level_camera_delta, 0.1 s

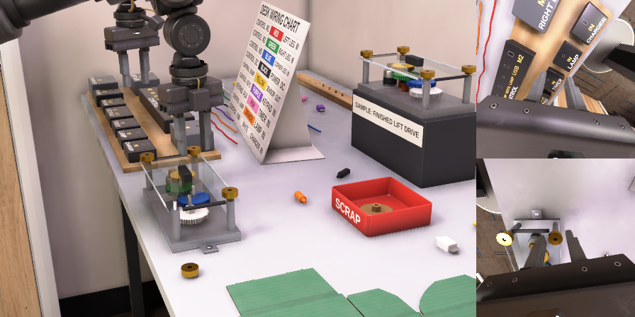R -95 382 1109, 0 100 0, 85 0 52, 36. L -240 318 1390, 0 100 0, -81 0 -59, 35. Base. Camera 1272, -1 35 94, 100 3 0

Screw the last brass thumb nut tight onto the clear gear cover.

R500488500500500500500 L500500500 B500500500
